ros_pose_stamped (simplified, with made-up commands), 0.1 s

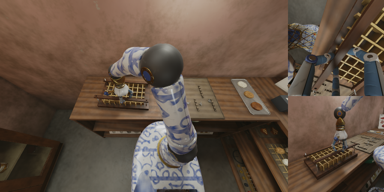R 374 290 121, -3 0 -100, 100 -9 -3, 46, tips 0 -13 144, 34 21 146, -35 20 146. Base. Head 0 57. Camera 10 151 728, 54 0 -84, 0 -100 0
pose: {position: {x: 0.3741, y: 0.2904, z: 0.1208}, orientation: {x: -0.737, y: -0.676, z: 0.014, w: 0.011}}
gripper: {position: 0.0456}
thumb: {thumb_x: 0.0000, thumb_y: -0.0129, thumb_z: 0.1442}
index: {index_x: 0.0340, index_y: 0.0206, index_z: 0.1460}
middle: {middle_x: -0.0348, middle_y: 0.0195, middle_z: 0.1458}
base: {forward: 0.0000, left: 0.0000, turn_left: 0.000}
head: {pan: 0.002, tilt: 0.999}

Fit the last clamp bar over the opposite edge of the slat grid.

pose: {position: {x: 0.3744, y: 0.2897, z: 0.1192}, orientation: {x: -0.734, y: -0.679, z: 0.005, w: 0.003}}
gripper: {position: 0.0311}
thumb: {thumb_x: 0.0000, thumb_y: -0.0018, thumb_z: 0.1381}
index: {index_x: 0.0335, index_y: 0.0131, index_z: 0.1450}
middle: {middle_x: -0.0332, middle_y: 0.0111, middle_z: 0.1445}
head: {pan: 0.003, tilt: 0.999}
